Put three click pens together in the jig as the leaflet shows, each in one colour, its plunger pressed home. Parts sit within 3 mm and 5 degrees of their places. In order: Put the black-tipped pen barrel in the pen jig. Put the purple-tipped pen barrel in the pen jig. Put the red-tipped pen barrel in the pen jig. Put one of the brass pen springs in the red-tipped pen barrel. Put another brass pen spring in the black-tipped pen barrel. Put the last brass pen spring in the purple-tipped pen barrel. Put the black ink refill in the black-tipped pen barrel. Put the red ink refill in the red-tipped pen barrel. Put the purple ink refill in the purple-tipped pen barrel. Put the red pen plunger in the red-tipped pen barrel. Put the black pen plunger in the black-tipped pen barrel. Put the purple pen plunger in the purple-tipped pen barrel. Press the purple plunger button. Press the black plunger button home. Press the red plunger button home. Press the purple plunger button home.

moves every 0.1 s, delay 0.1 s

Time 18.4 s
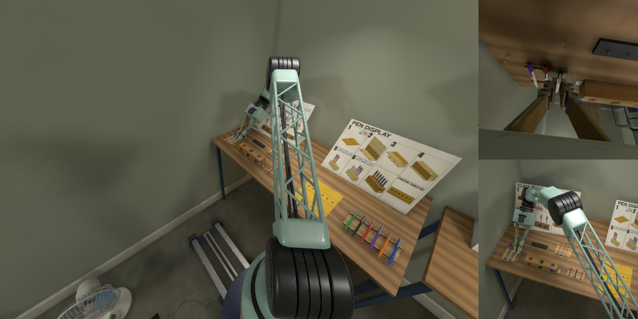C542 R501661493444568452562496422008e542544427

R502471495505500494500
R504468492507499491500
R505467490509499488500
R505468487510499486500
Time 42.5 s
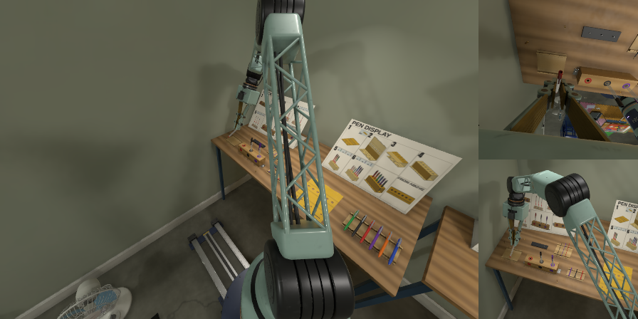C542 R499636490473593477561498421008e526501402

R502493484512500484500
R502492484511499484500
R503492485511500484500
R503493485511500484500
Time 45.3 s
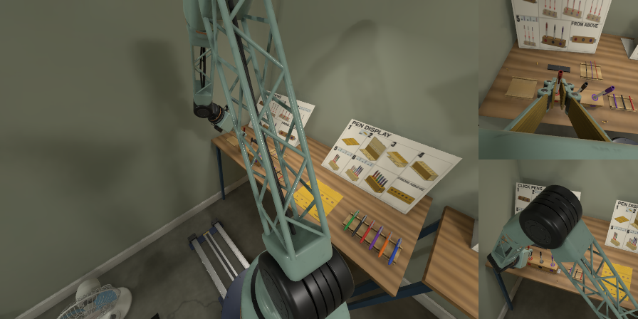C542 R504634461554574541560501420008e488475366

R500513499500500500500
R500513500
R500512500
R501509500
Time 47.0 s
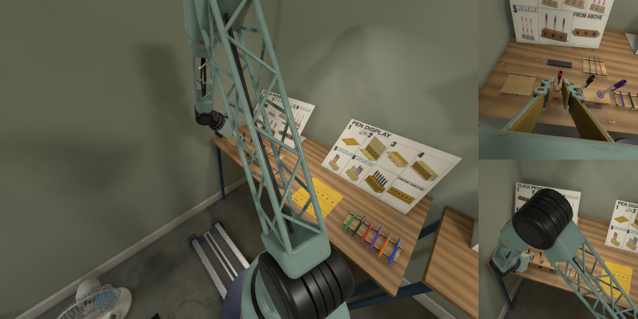C542 R504642461554574541560501420020e486480371

R498497498
R496494496500500500496
R492488493
R488485492
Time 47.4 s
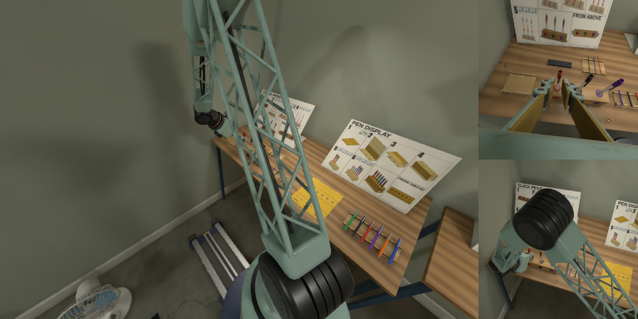C542 R503640460553574541560501420017e486479370

R485482494499499500500
R485484501498497501500
R485490514497494502500
R486495526496491504500
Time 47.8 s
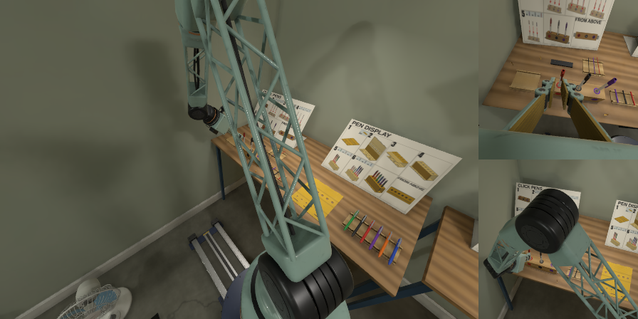C542 R497634459552575542563500422016e485475364

R487500538495488505500
R488501544494485506500
R488505547494484506500
R491508546495484506500
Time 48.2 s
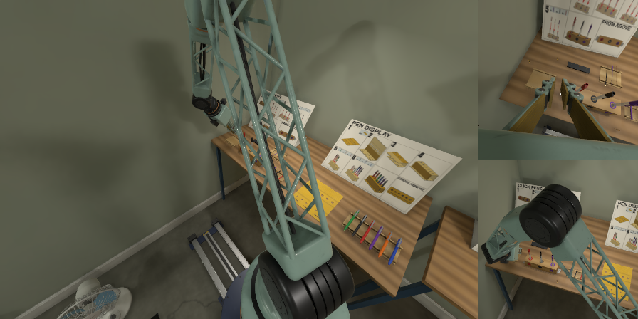C542 R491634475540581543575498434016e489476367

R493513546496484506500
R497516546496484505500
R499520546497484504500
R500522546497484504500
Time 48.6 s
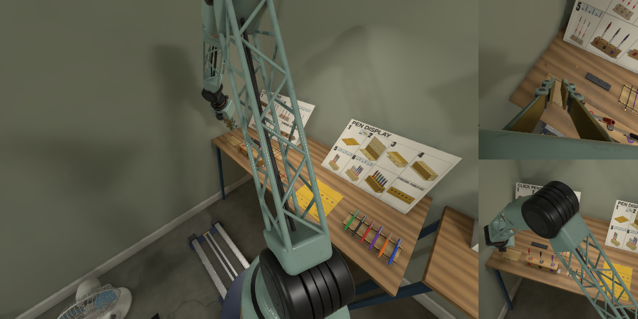C542 R488640494526587542588497452016e495482378

R501521543497485504500
R501520540498486503500
R501519534499488503500
R501520528500491502500
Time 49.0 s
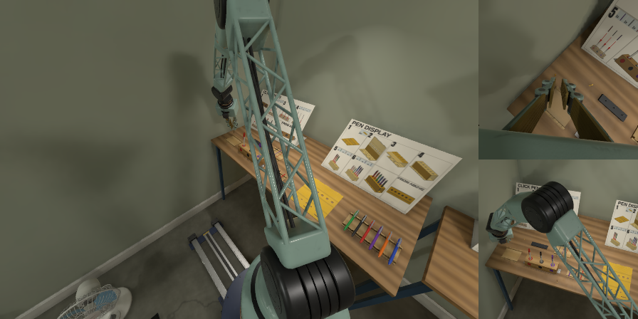C542 R488649511515591540596497471016e500493391

R502518520501495502500
R501518514
R502515509501499501500
R501513507
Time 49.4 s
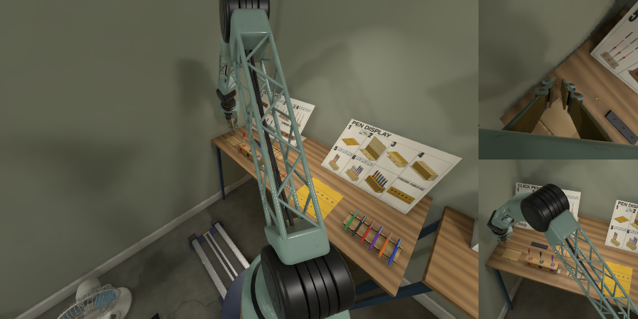C542 R488656519511591540597499477016e502501398

R502510505
R501507503
hold
R500501500501500500500
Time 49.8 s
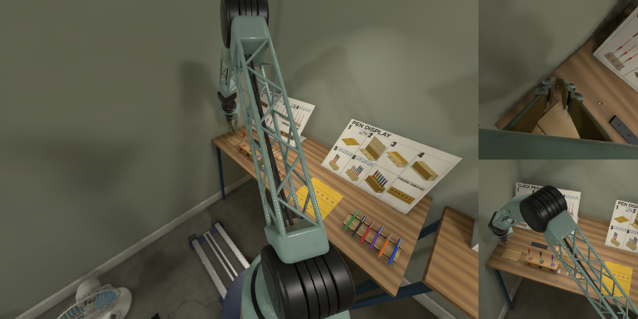C542 R488660521510591540597499477016e503504401

hold
R500500500
R500499500500500500484
hold
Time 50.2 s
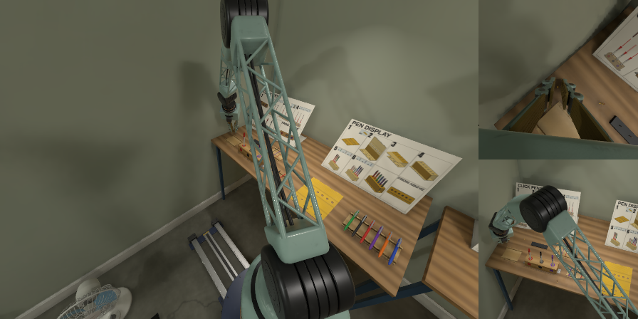C542 R488660521510591541597499477016e502504401

hold
hold
hold
hold
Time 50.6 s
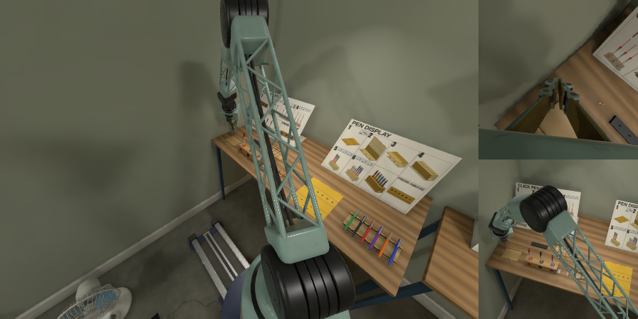C542 R488660521510591540597499477003e502504401

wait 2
R500498500
R500494499
R500488498
R501483496
R502477491500502500500
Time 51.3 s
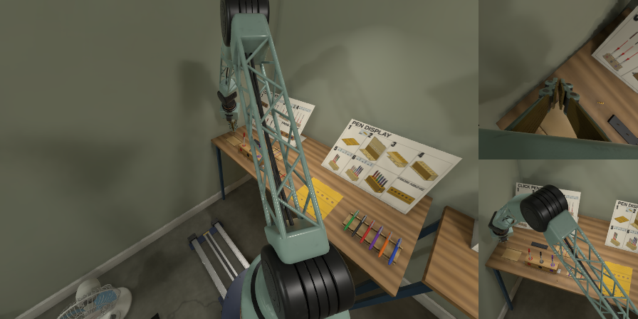C542 R488658520510591541597500477003e503503400

R502473485499505500500
R503469478499508500500
R505470471499510499500
R505469468499511499500
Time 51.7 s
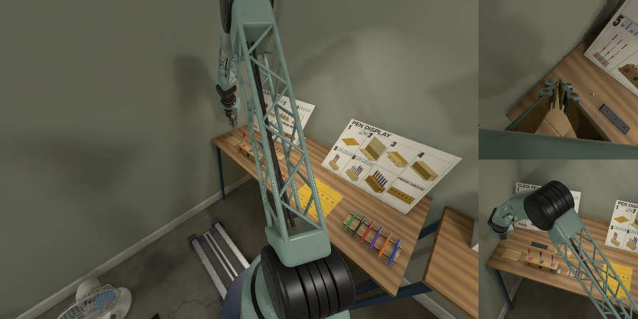C542 R489647514512591540596500471003e503494392

R505469468498512499500
R506470468498512499500
R507471466498512499500
R509473464498513499500
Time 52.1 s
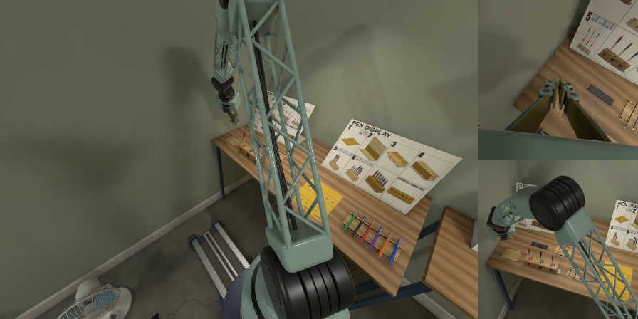C542 R492634501518590539590501456003e503482380

R511477463498515499500
R514481463498515499500
R516485463498516499500
R517489461498516499500
